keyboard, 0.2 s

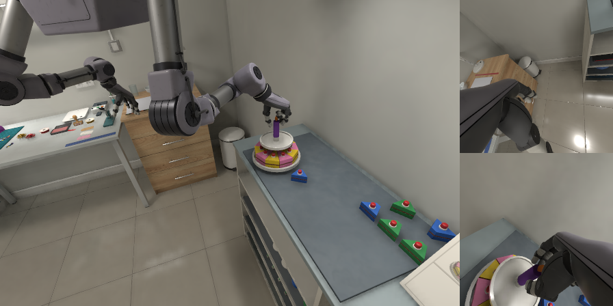R 132 413 749, 0 100 0, 95 0 32, 31, tips 15 24 124, 23 70 125, 5 69 125, -11 40 64, -27 37 58. L -532 392 937, -19 94 -28, -48 -34 -81, 96, tips 15 12 123, 26 -105 124, 5 -106 125, -16 -106 122, -40 -102 103. Base. Camera 604, -6 58 81, 99 11 0

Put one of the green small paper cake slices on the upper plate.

R> r4 e2 x1 ring 0 0 1 little 0 0 1
